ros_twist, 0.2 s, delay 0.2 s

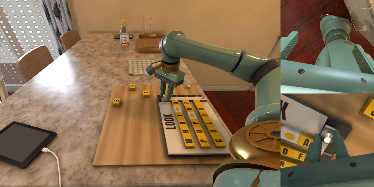R 406 -467 60, 0 0 -100, 100 -9 0, 24. L 320 189 315, 0 0 -100, 0 -100 0, 110. Base. Head -45 36. Camera 154 -62 405, 57 -57 -59, -71 -71 0

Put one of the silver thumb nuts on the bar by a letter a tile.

right_twist: {linear: {x: 0.002, y: 0.001, z: 0.000}, angular: {x: 0.01, y: -0.01, z: 0.09}}
right_gripper: {position: 0.034}
left_twist: {linear: {x: 0.000, y: 0.000, z: 0.000}, angular: {x: 0.00, y: 0.00, z: 0.00}}
left_gripper: {position: 0.110}
cmd_vel: {linear: {x: 0.000, y: 0.000}, angular: {z: 0.00}}
head: {pan: 0.00, tilt: 0.00}
